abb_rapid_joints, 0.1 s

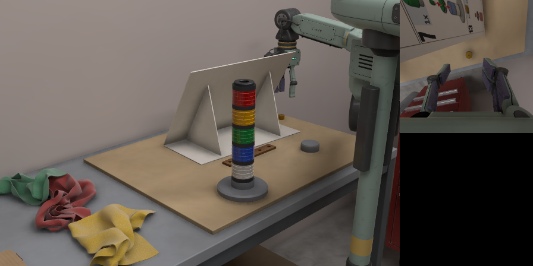R joints 54 100 -85 69 -82 99 -70, 809 -200 120, -1 0 -100, 100 -6 -1, 68. Torso joints 582. Base. Camera -564 902 613, 82 -45 -35, -49 -87 -2
MoveAbsJ [54.2,100.1,-84.5,69.5,-82.0,99.3,-70.3], vmax, fine, tool0;
g_MoveTo 68.4;
Set_torso [582.4];
Set_base [0.0,0.0,0.0];

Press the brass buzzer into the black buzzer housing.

MoveAbsJ [54.1,97.0,-86.6,71.2,-84.5,95.4,-70.1], vmax, fine, tool0;
Set_base [0.1,0.0,0.0];
